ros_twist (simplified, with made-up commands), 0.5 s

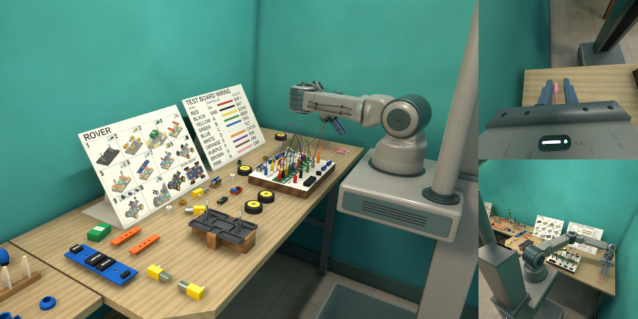R 360 -451 96, -67 -1 -75, -2 100 0, 21. Base. Camera -73 1168 609, 47 -80 -38, -85 -52 2

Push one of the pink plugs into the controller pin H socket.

twist: {linear: {x: -0.007, y: -0.019, z: -0.106}, angular: {x: -0.01, y: 0.15, z: -0.10}}
gripper: {position: 0.021}
cmd_vel: {linear: {x: 0.000, y: 0.000}, angular: {z: 0.000}}
